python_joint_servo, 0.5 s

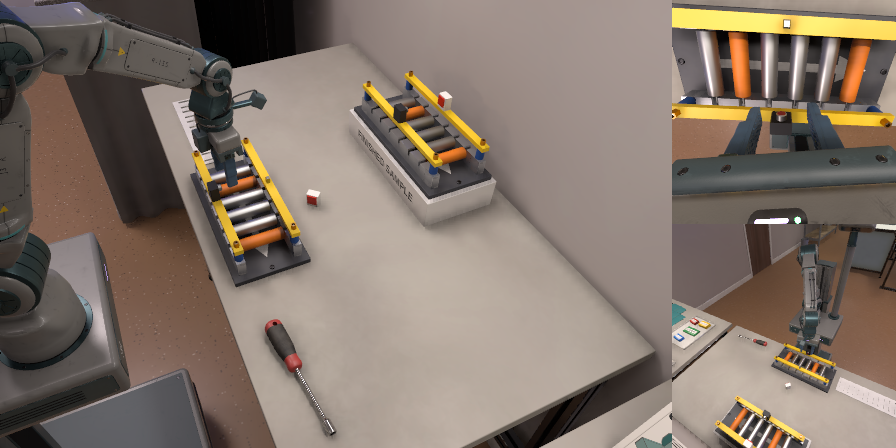R joints 14 14 38 115 -11 53 22, 453 141 140, 1 0 -100, 14 -99 0, 48. Torso joints 478. Base. Camera 313 -698 843, 29 63 -72, 91 -41 1
arm.servo_j([0.242, 0.249, 0.667, 2.013, -0.191, 0.931, 0.382])
arm.gripper.move(0.048)
torso.move(0.478)
base.move(0.000, 0.000, 0.000)

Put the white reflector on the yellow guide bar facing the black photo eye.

arm.servo_j([0.224, 0.652, 0.673, 1.560, -0.443, 1.080, -0.143])
